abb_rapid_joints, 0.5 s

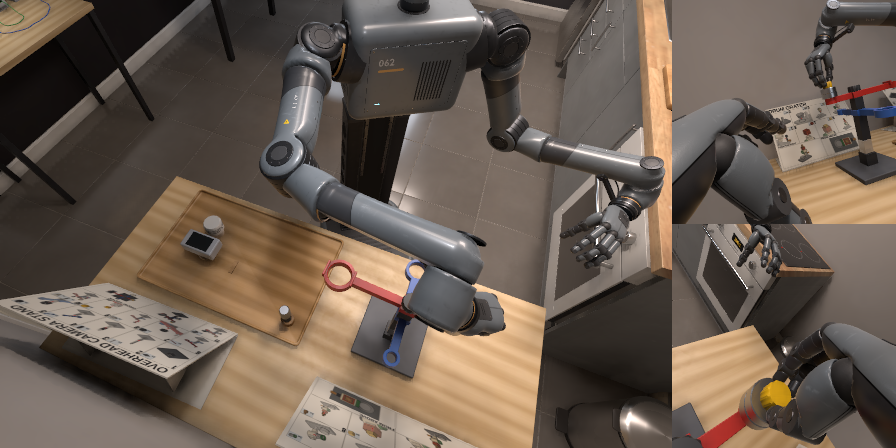R joints 74 36 -51 71 100 -77 -40, 651 -21 315, -3 -2 -100, 7 100 -2, 20, tips 15 28 123, 25 67 125, 6 62 124, -13 40 61. L joints 7 19 39 95 93 -96 -43, 494 353 208, 15 -73 -67, -68 41 -60, 96, tips 17 13 122, 29 -106 123, 6 -107 125, -18 -107 121. Torso joints 745. Base. Camera 795 -291 976, -50 9 -86, 16 99 1
T_ROB_R: MoveAbsJ [74.0,35.7,-51.0,70.6,99.7,-76.6,-40.4], vmax, fine, tool0;
T_ROB_R: g_MoveTo 20.1;
T_ROB_R: Set_thumb [15.4,27.8,123.0];
T_ROB_R: Set_index [25.3,66.7,124.8];
T_ROB_R: Set_middle [5.6,62.1,123.7];
T_ROB_R: Set_ring [-13.2,40.1,60.8];
T_ROB_L: MoveAbsJ [6.6,18.9,38.8,95.0,93.5,-96.2,-42.7], vmax, fine, tool0;
T_ROB_L: g_MoveTo 96.0;
T_ROB_L: Set_thumb [16.9,12.7,121.9];
T_ROB_L: Set_index [29.1,-106.0,123.5];
T_ROB_L: Set_middle [5.6,-106.9,124.6];
T_ROB_L: Set_ring [-18.0,-107.0,121.0];
Set_torso [745.1];
Set_base [0.0,0.0,0.0];

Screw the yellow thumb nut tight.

T_ROB_R: MoveAbsJ [68.3,44.3,-58.7,98.4,58.1,-68.8,39.6], vmax, fine, tool0;
T_ROB_R: g_MoveTo 5.1;
T_ROB_R: Set_thumb [20.3,53.3,114.0];
T_ROB_R: Set_index [24.3,51.2,120.3];
T_ROB_R: Set_middle [5.6,52.1,119.7];
T_ROB_R: Set_ring [-13.2,40.6,57.8];
